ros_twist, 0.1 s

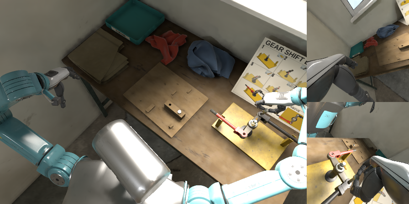R 552 -452 970, 1 0 -100, 19 98 0, 5, tips 18 33 106, 20 60 108, 7 45 62. L 377 276 1159, 0 0 -100, -100 0 0, 96, tips 15 12 123, 21 -106 124, 4 -106 125. Base. Camera 76 -144 1830, 43 16 -89, 24 -97 -5

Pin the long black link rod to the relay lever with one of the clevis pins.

right_twist: {linear: {x: 0.010, y: -0.001, z: -0.011}, angular: {x: 0.12, y: -0.06, z: 0.00}}
right_gripper: {position: 0.000}
right_thumb: {thumb_x: 0.000, thumb_y: 0.000, thumb_z: 0.000}
right_index: {index_x: 0.000, index_y: 0.000, index_z: 0.000}
right_middle: {middle_x: 0.000, middle_y: 0.000, middle_z: 0.000}
left_twist: {linear: {x: 0.000, y: 0.000, z: 0.000}, angular: {x: 0.00, y: 0.00, z: 0.00}}
left_gripper: {position: 0.096}
left_thumb: {thumb_x: 0.000, thumb_y: 0.000, thumb_z: 0.000}
left_index: {index_x: 0.000, index_y: 0.000, index_z: 0.000}
left_middle: {middle_x: 0.000, middle_y: 0.000, middle_z: 0.000}
cmd_vel: {linear: {x: 0.000, y: 0.000}, angular: {z: 0.00}}
